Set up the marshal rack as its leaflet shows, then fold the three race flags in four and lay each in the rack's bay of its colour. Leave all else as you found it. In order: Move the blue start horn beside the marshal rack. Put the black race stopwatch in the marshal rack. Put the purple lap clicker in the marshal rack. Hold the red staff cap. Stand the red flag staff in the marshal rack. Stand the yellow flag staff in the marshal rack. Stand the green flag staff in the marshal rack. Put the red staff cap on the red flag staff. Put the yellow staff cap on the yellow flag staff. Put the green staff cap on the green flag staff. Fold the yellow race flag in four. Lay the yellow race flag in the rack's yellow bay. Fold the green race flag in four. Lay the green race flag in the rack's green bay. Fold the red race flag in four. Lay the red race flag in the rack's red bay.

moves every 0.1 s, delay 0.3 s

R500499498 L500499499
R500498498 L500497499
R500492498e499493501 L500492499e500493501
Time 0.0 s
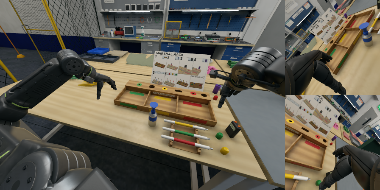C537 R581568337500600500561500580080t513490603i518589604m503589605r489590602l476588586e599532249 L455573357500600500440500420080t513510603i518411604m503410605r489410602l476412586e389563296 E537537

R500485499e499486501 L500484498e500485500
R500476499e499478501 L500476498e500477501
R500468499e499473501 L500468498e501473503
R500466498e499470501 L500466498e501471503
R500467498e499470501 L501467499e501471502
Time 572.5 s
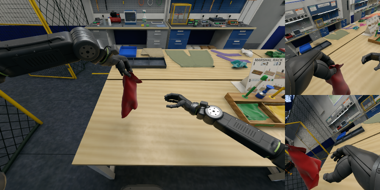C546 R531601342402518500500500600048t513509604i518570605m503570605r489570602l477572592e616587258 L484565349541591488474499403000t514460601i518450605m503454604r489457602l477455592e395532291 E500545

hold
hold
hold
hold
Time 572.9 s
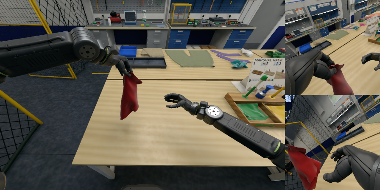C546 R531601342402518500500500600048t513509604i518570605m503570605r489570602l477572592e616587258 L484565349541591488474499403000t514460601i518450605m503454604r489457602l477455592e395532291 E500545

hold
hold
hold
hold
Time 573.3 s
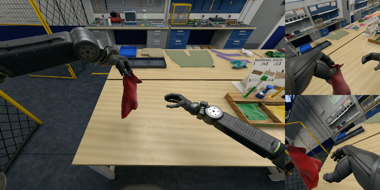C546 R531601342402518500500500600048t513509604i518570605m503570605r489570602l477572592e616587258 L484565349541591488474499403000t514460601i518450605m503454604r489457602l477455592e395532291 E500545

hold
hold
hold
hold
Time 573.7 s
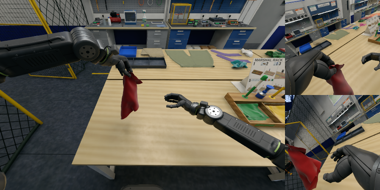C546 R531601342402518500500500600048t513509604i518570605m503570605r489570602l477572592e616587258 L484565349541591488474499403000t514460601i518450605m503454604r489457602l477455592e395532291 E500545

hold
hold
hold
hold
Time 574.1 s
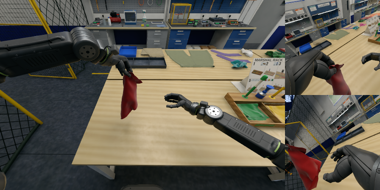C546 R531601342402518500500500600048t513509604i518570605m503570605r489570602l477572592e616587258 L484565349541591488474499403000t514460601i518450605m503454604r489457602l477455592e395532291 E500545

hold
hold
hold
hold
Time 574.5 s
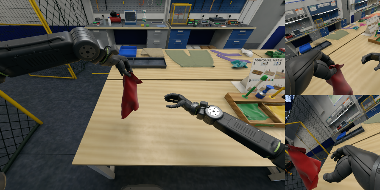C546 R531601342402518500500500600048t513509604i518570605m503570605r489570602l477572592e616587258 L484565349541591488474499403000t514460601i518450605m503454604r489457602l477455592e395532291 E500545

hold
hold
hold
hold
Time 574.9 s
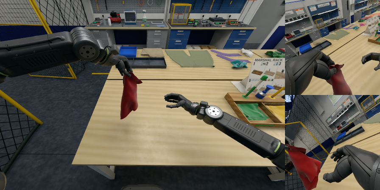C546 R531601342402518500500500600048t513509604i518570605m503570605r489570602l477572592e616587258 L484565349541591488474499403000t514460601i518450605m503454604r489457602l477455592e395532291 E500545

hold
hold
hold
hold
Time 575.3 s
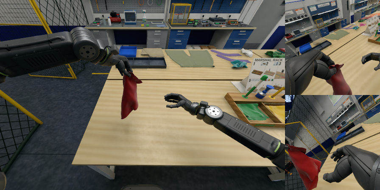C546 R531601342402518500500500600048t513509604i518570605m503570605r489570602l477572592e616587258 L484565349541591488474499403000t514460601i518450605m503454604r489457602l477455592e395532291 E500545

hold
hold
hold
hold
hold
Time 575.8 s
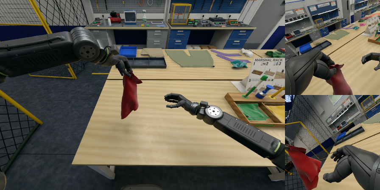C546 R531601342402518500500500600048t513509604i518570605m503570605r489570602l477572592e616587258 L484565349541591488474499403000t514460601i518450605m503454604r489457602l477455592e395532291 E500545

hold
R499498499t500502500i500499500r500499500
R493492502502499502500t500506500i500495500m500495500r500495500l500496500
R485485506506498503500
R475475511510496505500t500505500i500495500r500495500l500496500
R467469514513494506500t500503500i500496500m500495500r500496500l500496500
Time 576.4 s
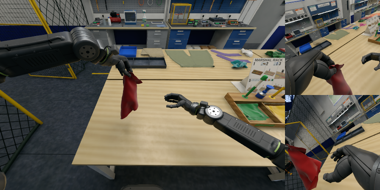C546 R531601342402518500500500600046t513510604i518569605m503570605r489569602l477572592e616587258 L484565349541591488474499403000t514460601i518450605m503454604r489457602l477455592e395532291 E500545

R464466515515493507500t500503500i500498500m500499500l500496500
R465467515516493508500t500501500m500499500l500499500e466528527
R467471515517493508500t500502500i500499500m500499500l500499500
R469474515516494508500t500507499i500496500m500498500
